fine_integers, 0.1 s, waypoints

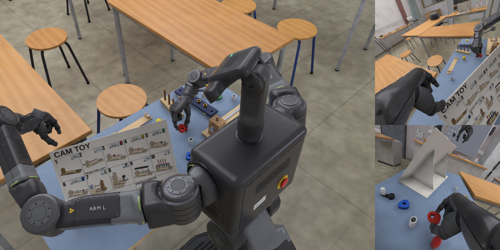R 472 -164 807, -30 22 -93, 18 97 17, 16, tips 15 25 124, 15 68 125, 7 44 67, -10 41 60, -22 40 54. L 537 330 1051, -22 -26 -94, -77 64 0, 23, tips 15 -21 124, 15 -73 125, 6 -43 74, -10 -40 66, -22 -39 60. Base. Camera -318 509 1878, 52 -47 -72, -67 -74 0
47201,-16395,80710,-2096,-27986,-2876,1635,1547,2472,12386,1535,6812,12506,677,4402,6732,-1034,4118,5953,-2183,4039,5396,53694,32983,105052,11928,-25529,2092,2287,1463,-2055,12405,1481,-7336,12532,647,-4349,7366,-981,-3984,6613,-2164,-3896,5994,0,0,0

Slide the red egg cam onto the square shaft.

46186,-18160,80967,638,-29123,-3047,140,1517,2925,12413,1586,6328,12441,673,4403,6722,-1053,4140,5939,-2143,4035,5382,53714,32951,105003,11925,-25528,2093,2339,1457,-2063,12405,1477,-7329,12526,641,-4377,7315,-984,-3976,6613,-2131,-3904,5946,9,53,4
